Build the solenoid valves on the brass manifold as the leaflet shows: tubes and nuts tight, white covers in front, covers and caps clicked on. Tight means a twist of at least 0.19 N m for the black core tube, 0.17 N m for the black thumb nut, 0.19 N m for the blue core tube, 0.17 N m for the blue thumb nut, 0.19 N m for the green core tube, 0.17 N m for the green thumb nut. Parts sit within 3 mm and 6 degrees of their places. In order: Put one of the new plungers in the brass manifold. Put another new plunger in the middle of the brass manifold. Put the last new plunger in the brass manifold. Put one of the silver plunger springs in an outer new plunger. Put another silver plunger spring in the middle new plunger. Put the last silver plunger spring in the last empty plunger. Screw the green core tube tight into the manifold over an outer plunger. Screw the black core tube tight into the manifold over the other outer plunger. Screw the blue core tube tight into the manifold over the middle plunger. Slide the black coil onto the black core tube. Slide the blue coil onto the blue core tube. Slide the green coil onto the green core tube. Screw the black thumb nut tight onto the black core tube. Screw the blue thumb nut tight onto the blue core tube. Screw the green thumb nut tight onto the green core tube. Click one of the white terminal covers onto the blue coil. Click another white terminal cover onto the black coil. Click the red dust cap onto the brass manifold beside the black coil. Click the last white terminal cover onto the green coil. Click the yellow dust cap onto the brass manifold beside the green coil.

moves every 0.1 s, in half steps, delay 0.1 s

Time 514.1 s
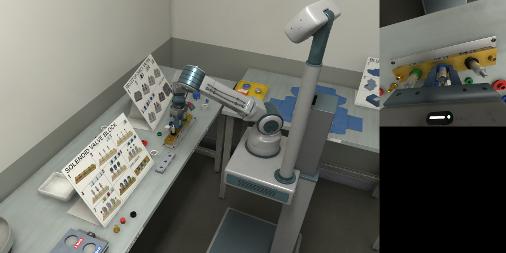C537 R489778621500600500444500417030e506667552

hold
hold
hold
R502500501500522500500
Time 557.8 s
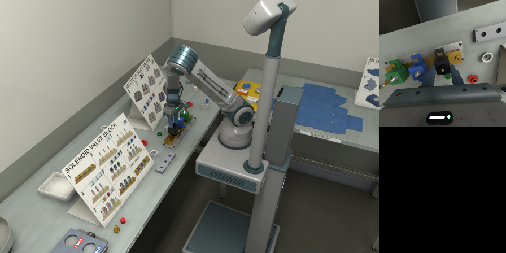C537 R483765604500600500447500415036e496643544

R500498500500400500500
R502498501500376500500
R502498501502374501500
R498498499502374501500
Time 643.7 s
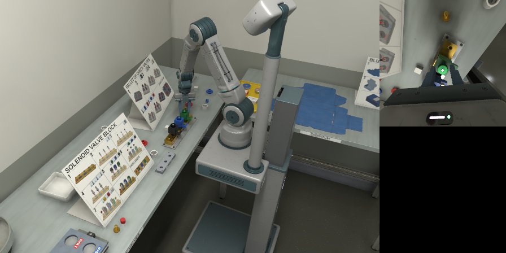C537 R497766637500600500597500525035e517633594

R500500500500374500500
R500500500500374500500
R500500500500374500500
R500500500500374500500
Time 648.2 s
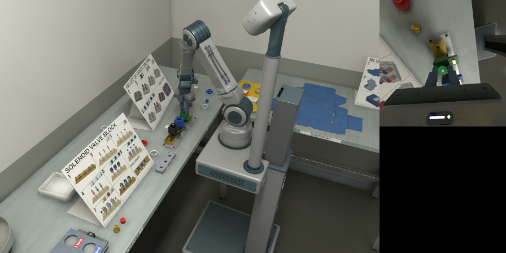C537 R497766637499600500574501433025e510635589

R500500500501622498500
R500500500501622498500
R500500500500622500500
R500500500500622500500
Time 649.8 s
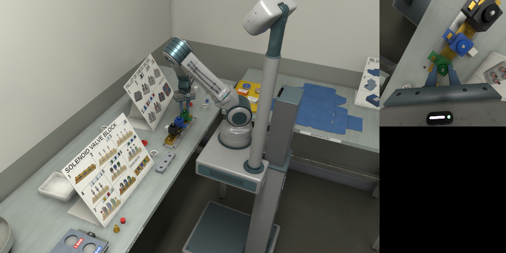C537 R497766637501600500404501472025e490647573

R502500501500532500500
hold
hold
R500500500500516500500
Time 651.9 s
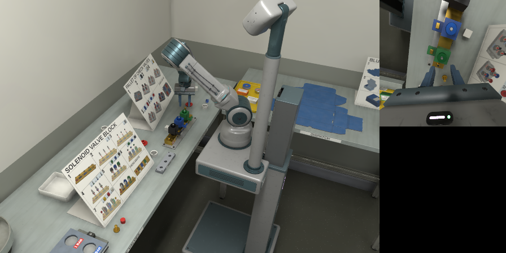C537 R497758646500600502400500498042e489648574

R516506638506436502500e510526612
R519522641508434503500
R524530640507434505500
R524530639507434505500
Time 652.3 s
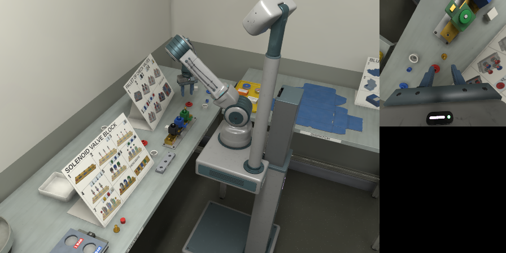C537 R500758672498600505410501456042e492653595

R524534639506434506500
R524538639506434506500
R527542635505434508500
R529544630504434508500
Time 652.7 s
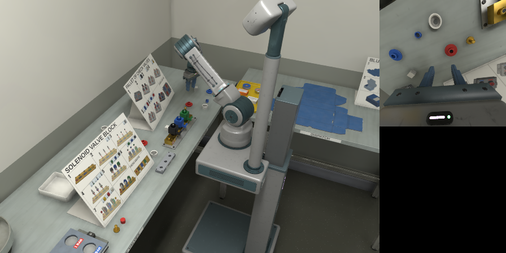C537 R505765701492599506440500420042e501663621

R530544624504438508500
R527540612504444508500
R521532588502456507500
R514522560502470505500
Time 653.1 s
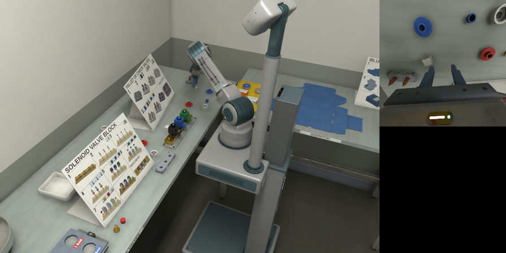C537 R512773726485599503480500402042e517682643

R504512531501484503500
R498504510
hold
hold
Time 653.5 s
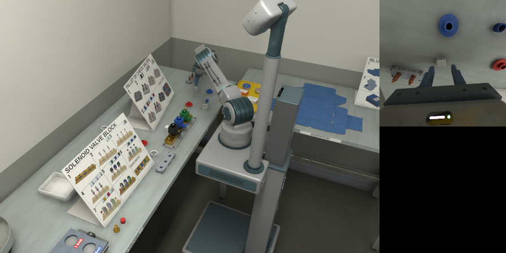C537 R514776734483599501495500400042e524692650

hold
R497516501500494500500
R496532505500488500500
R496544505500488500500
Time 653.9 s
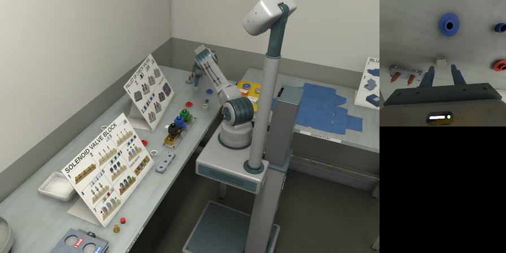C537 R513778734483599501497500400042e524693650

R499542504500492500500
R499530502
R499516502
hold
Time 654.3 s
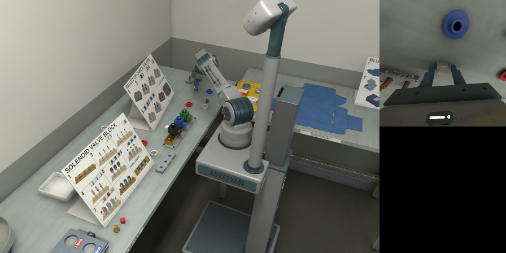C537 R513786735483599500502500400042e526700652

hold
R501500498502500501472
hold
R498500499
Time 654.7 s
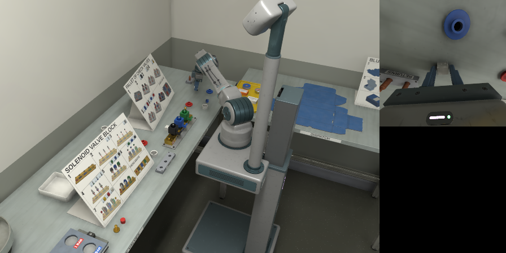C537 R513786735483599500502501400025e526700652

hold
hold
hold
R500486500
R501470498500498500500
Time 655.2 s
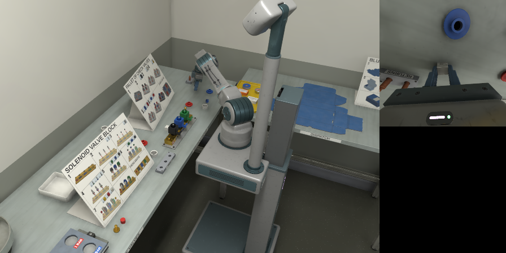C537 R513786735483599500502501400025e526699652

R500446489500490500500e489462490
R499430474498478499500e483442481
R494416451498460499500e476416468
R492414427500444500500e474400454
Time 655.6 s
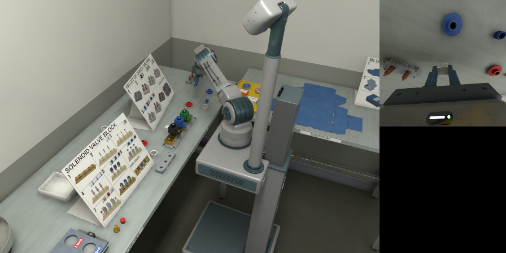C537 R513774732483599499513501401025e524692650

R492426399500428500500e471388439
R489440377498418499500e473386428
R488454364498414499500e475390423
R485464359498414499500
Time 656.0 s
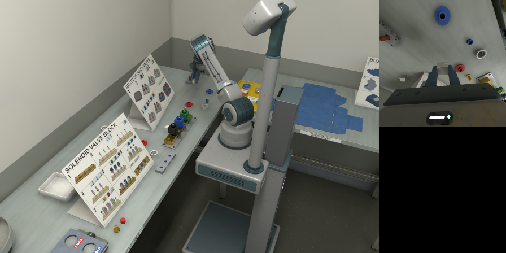C537 R511760710485598491560502420025e518669638

R484468356499412497500
R480468355499412497500
R480468355499412497500
R482468357498412499500
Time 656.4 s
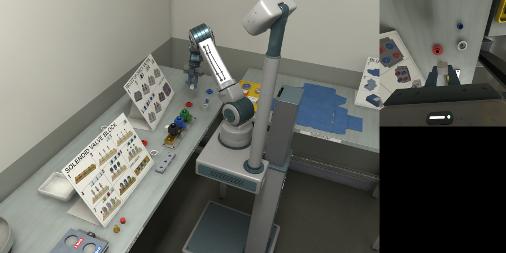C537 R507753681494599485595501469025e516649620

R487470359498412499500
R488474362499412497500
R489490366499412497500
R486508369499412497500
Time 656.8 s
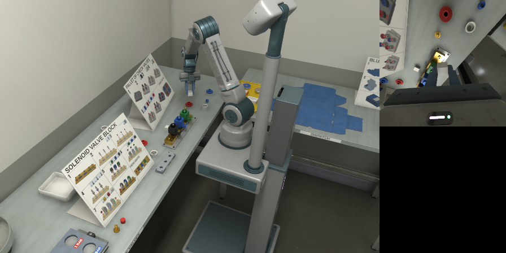C537 R504748653504599484595501530025e520634601

R482530372498412499500
R480544378498416499500
R483554394500426500500
R488556417500440500500
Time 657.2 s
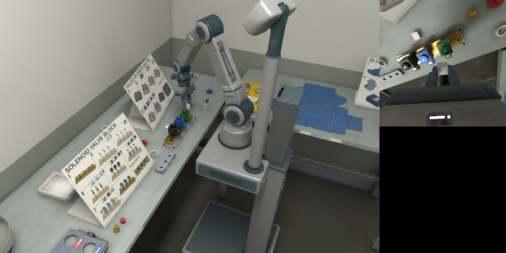C537 R500755628514598489561500579025e523628589

R494548447500462500500
R496534471498480499500
R498518489
R499506497499498502500
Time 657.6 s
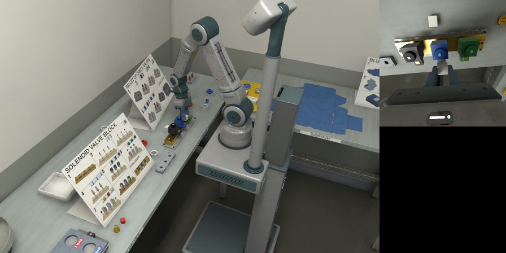C537 R499763618516598493539500592025e518630587

hold
hold
hold
hold
R500504500
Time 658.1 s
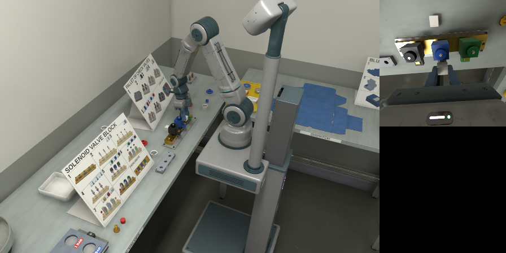C537 R499764617515599493539501592025e518630587

R498508499
R498514499
R497518501
R499520502
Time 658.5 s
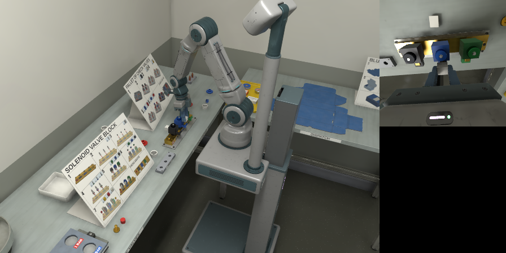C537 R499765617515599493539501592025e517631588

R499518502
R500516500
R500514500
R500514500
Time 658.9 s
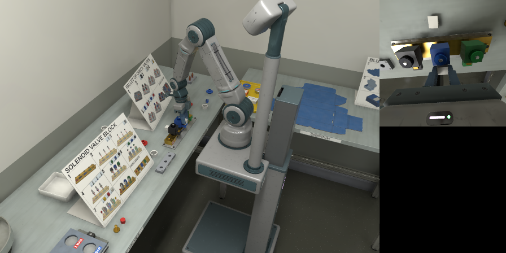C537 R499769618515599493539501592025e514633590

R500514500
R500510500
hold
hold
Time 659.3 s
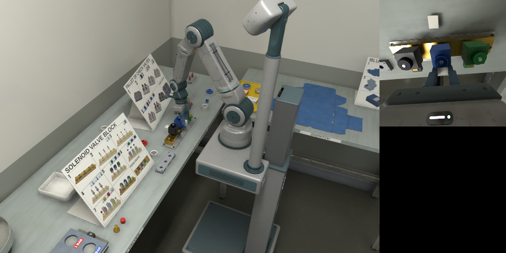C537 R498771617515599493539501592025e513634591

R499500502
hold
hold
hold
R500500500
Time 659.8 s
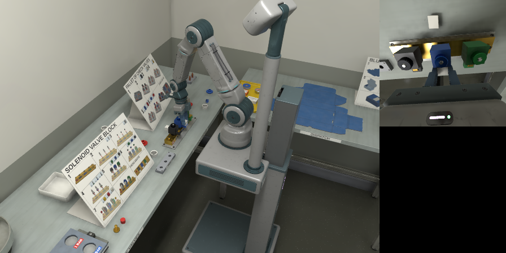C537 R498771617515599493539501592025e513634591

hold
hold
hold
R500500500500500500516
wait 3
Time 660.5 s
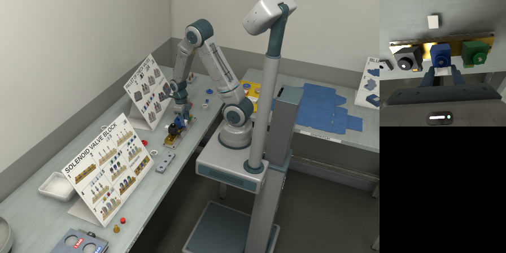C537 R498771617515599493539501592041e513634591

hold
R500496500
R502488501
R499470502
R497450503
R482438508
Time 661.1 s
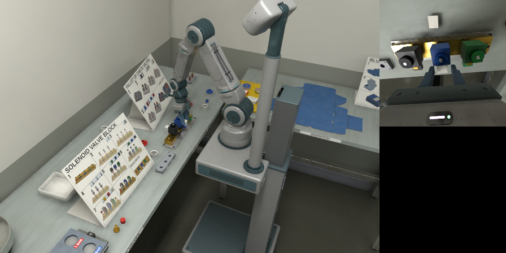C537 R498768618515599493539501592041e515632589

R465436513500502500500
R444458520501504498500
R427488525501506498500
R422528523
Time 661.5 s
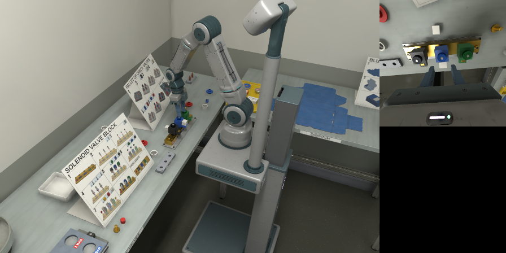C537 R492756620515599493541500591041e519628585

R426558518498504499500
R443576511
R461580507499504502500
R480566501501502503500
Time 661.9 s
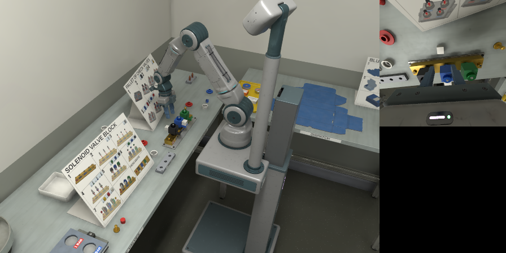C537 R477766624516598492543501590041e506638591

R494548500
R500526500
hold
hold
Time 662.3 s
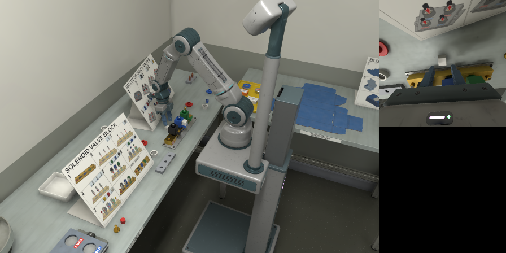C537 R475776624516598492544501590041e499645594

hold
R498502499
R498516499
R496530499500502500500
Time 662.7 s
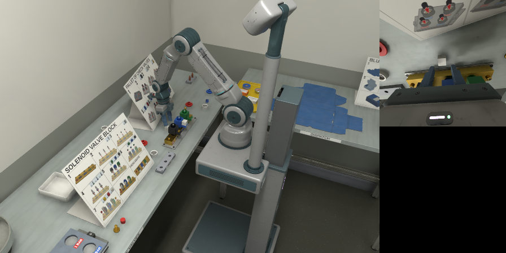C537 R475776624515598492544501590041e499645595

R497540501
R497540501
R500530500
R500518500
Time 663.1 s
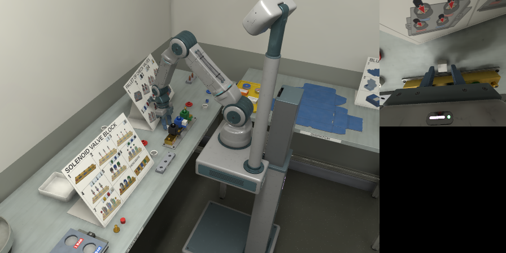C537 R474784624515598492545501589041e496650597

hold
hold
hold
R503500499500500500472
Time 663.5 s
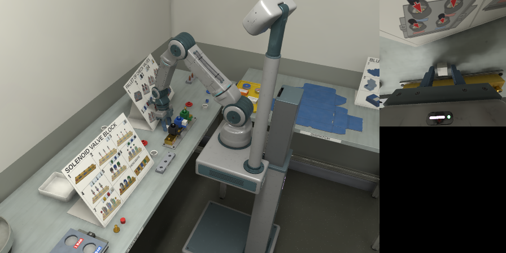C537 R474786624515598492545501590041e495651598

hold
R500500500
hold
hold
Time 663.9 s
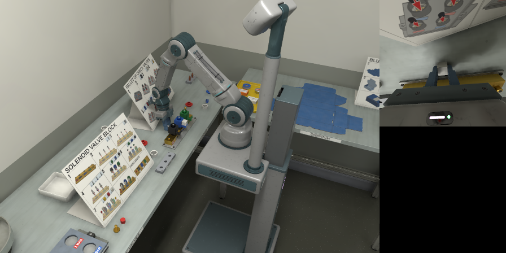C537 R474786624515598492545501590023e495651598

hold
R500488500
R500474500
R497454497500502500500
R493438491500506500500
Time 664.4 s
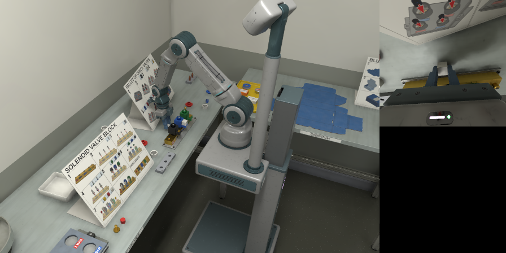C537 R474783624515598492545501589023e496650597

R483436477500516500500
R472448464500524500500
R463480457501528498500
R461512456500528500500
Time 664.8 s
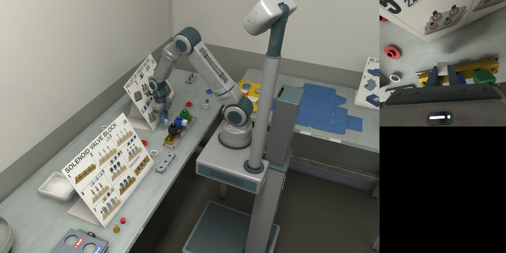C537 R470771619514599490556500583023e500642591

R469542463498522499500
R479556475500516500500
R490552488500508500500
R496536494
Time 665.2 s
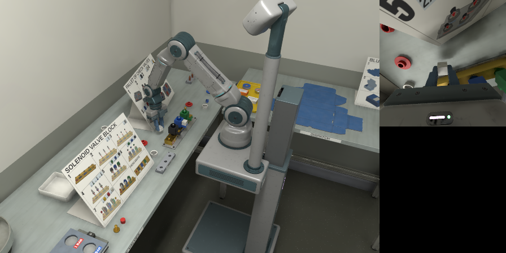C537 R464780612513598488567500574023e494647588

R500518500
hold
hold
hold
R500504500
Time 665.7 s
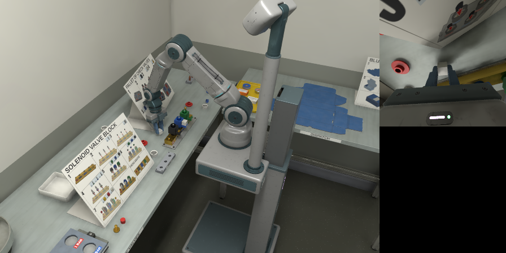C537 R464783612513598488567500574023e492650589

R500510500
R500514500
R500512500
R500508500
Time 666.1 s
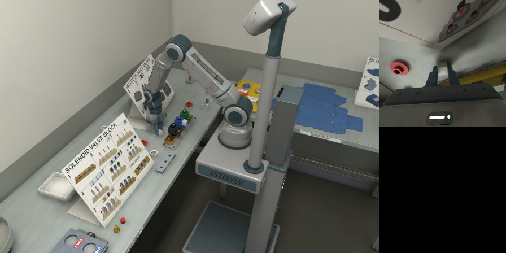C537 R464785612513598488567500574023e491651590

R500504500
hold
hold
R502500501500500500518
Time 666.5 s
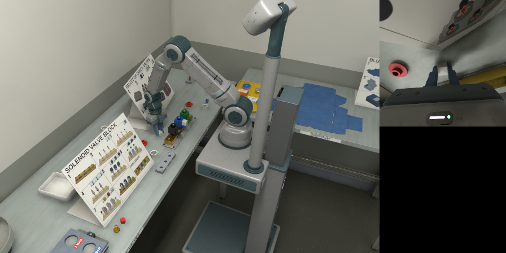C537 R464786612513598488567500574023e490652590

hold
hold
hold
R500498500
R499486502500498500500
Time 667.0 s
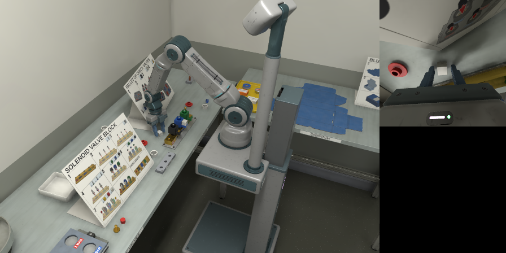C537 R464786612513598488567500574041e490652590

R499474502500492500500
R500464500500472500500
R501462498500450500500
R499468502500422500500
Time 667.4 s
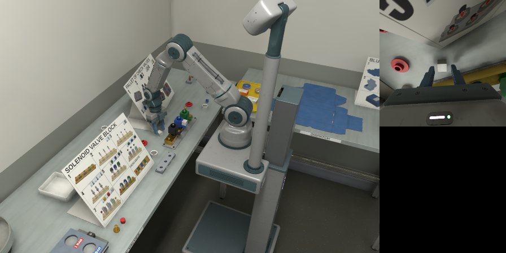C537 R464781612514598489561500579041e492649589

R501478504500400500500e512484490
R501486504500388500500e512486491
R501490503500384500500e513486494
R499494502500388500500
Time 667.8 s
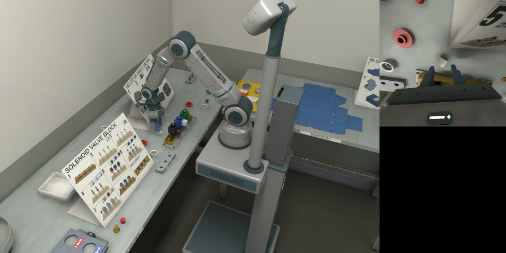C537 R464776613517599500500500600041e496645587

R500500500500398500500
R499504497500422500500
R499506497500448500500
R498504499500474500500
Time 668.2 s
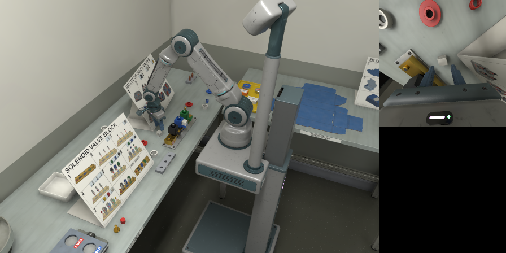C537 R464776613513599511435501576041e498643587

R500502500
hold
hold
R501514503500498500500
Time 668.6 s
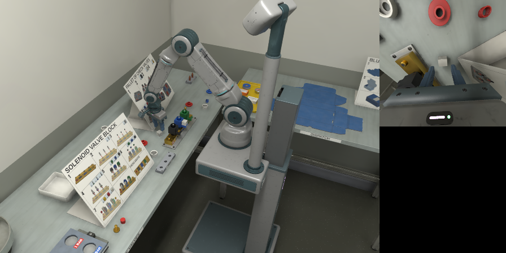C537 R464777613512599512426501567041e498643588

R501530503
R499540502
R500540500
R500528500
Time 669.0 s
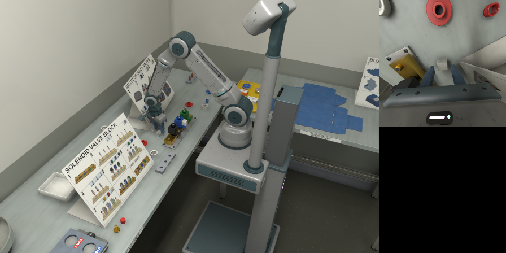C537 R463783613512599512426501567041e495646589

R500516500
hold
hold
hold
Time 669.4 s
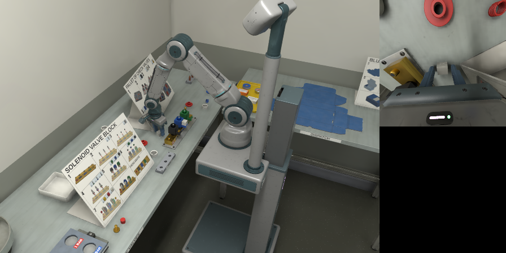C537 R464786613512599512425501567041e493649589

R503500499500500500472
hold
R500500500
hold
hold
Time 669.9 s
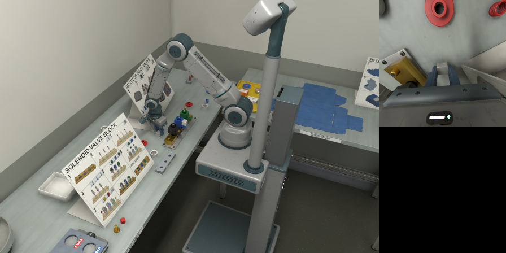C537 R464786613512599512425501567025e493649589

hold
R500486500
R501472503
R504452501500502500500
R508434501500508500500
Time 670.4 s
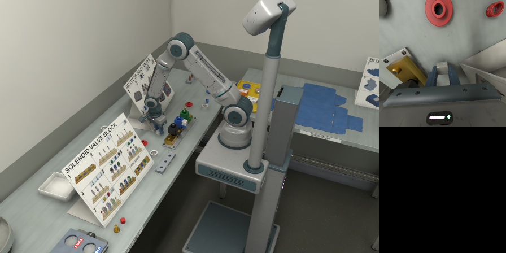C537 R464783613512599512425501567025e494647589

R516412497500526500500
R530398494500546500500
R548396485500570500500
R566408475499588497500
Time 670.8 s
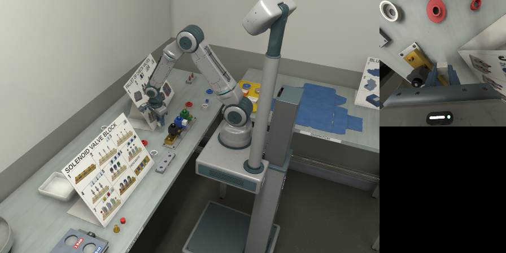C537 R467766613513599510438500579025e506636585

R581440465499600497500
R585478459499604497500
R577518458500592500500
R562544463500574500500
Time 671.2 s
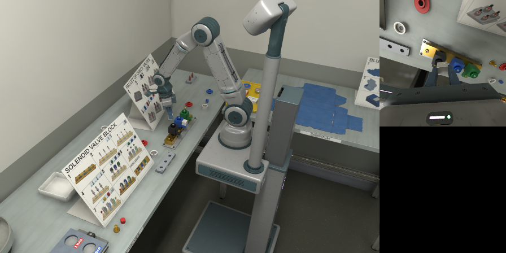C537 R482753606517599500500500600025e520627579

R540550476498548499500
R519540488498526499500
R506522496500512500500
R503508499
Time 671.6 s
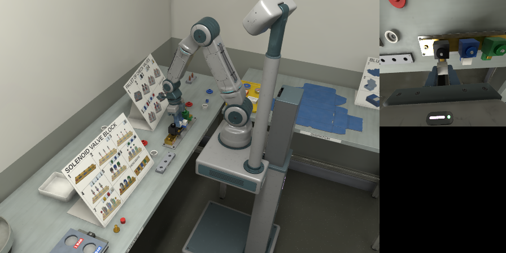C537 R491762601516598493538501593025e518628580

hold
hold
hold
R500502500
R500506500
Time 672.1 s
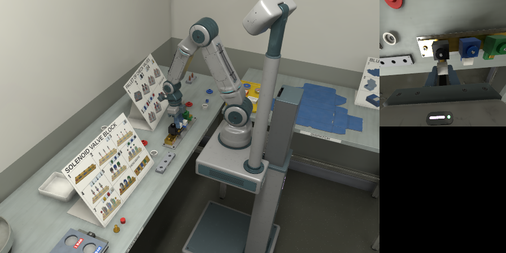C537 R492763601516599493540501592025e517628580

R500510500
R500512500
R500516500
R497520501
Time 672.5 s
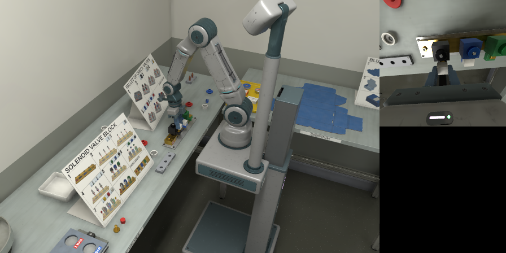C537 R492765601516599493539501592025e516629581

R497520501
R500518500
R500514500
R500512500
